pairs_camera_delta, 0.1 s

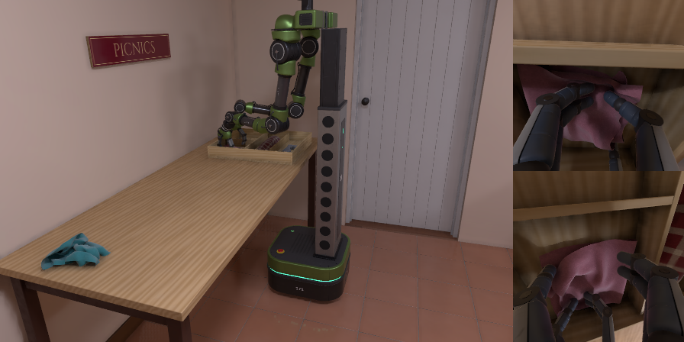R -117 -178 2468, 22 96 16, 90 -14 -41, 89, tips 0 -72 145, 12 34 147, -12 35 147. L -188 -122 2403, 6 91 41, -91 -12 40, 13, tips 0 16 144, 12 -14 145, -12 -13 146. Base. Camera 726, -3 -94 -34

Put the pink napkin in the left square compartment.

R: position x=+0 y=+0 z=+0 rotation rx=+0.1 ry=+0.1 rz=+0.0 grip=-1 thumb thumb_x=+0 thumb_y=+0 thumb_z=-1 index index_x=+0 index_y=-1 index_z=+0 middle middle_x=+0 middle_y=+0 middle_z=+0 | L: position x=+0 y=+2 z=+1 grip=+2 thumb thumb_x=+0 thumb_y=+1 thumb_z=+1 index index_x=+0 index_y=+1 index_z=+0 middle middle_x=+0 middle_y=-1 middle_z=+0 | base forward=+0 left=+0 turn_left=+0.0
